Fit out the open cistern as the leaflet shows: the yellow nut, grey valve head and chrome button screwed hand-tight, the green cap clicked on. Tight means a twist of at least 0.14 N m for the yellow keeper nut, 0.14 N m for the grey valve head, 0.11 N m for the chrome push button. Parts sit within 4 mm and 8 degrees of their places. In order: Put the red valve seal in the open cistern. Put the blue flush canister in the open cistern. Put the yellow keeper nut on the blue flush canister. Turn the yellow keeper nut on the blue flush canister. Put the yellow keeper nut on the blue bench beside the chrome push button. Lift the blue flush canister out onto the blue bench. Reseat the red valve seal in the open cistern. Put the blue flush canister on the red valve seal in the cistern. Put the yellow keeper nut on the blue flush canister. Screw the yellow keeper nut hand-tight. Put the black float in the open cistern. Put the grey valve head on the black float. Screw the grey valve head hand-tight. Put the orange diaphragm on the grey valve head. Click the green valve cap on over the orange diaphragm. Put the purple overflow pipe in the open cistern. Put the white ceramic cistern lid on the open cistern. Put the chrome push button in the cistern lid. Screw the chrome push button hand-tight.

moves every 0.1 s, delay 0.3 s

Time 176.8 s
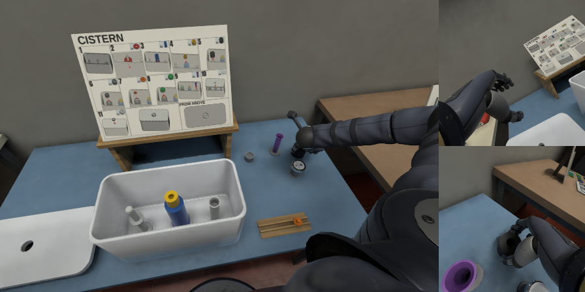C550 R580659385487595528590500543051t515512624i524578625m506578625r490541566l479539559e605562317 L369578276512581558509557419065t515494624i521414626m504413626r487413622l473413610e387577157 E474549

R499476500t501518498i499489499m500490498r500500497
R496461500t501518497l501501498
R493451500499499499500r500500497l500500498
R490454499498498499500l500500498
R488465499498498499500r500501497l500500498
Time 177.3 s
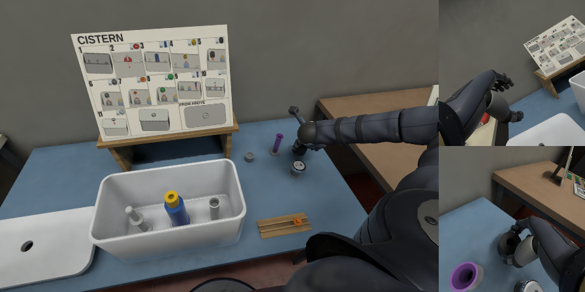C550 R579650385487595528590500543049t515513624i524577626m506577625r490541561l479540555e609559313 L369578276512581558509557419065t515494624i521414626m504413626r487413622l473413610e387577156 E474549

R492482500
hold
R500500500r499501498l500501499
hold
R498498499500499500500
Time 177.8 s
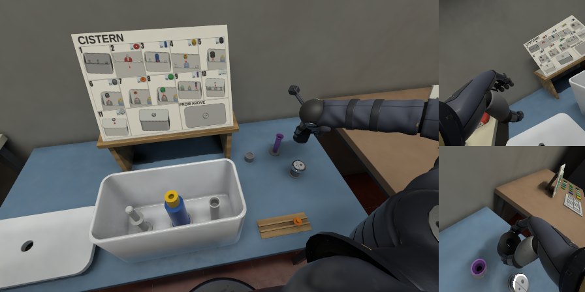C550 R576635384488596526590500545049t515513624i524577626m506577625r490541557l479540552e612557309 L369578276512581558509557419065t515494624i521414626m504413626r487413622l473413610e387577156 E474549

R491487498
R481475497499498500500
R468467493497496500500
R458463488496493499500
R452465484495490499500
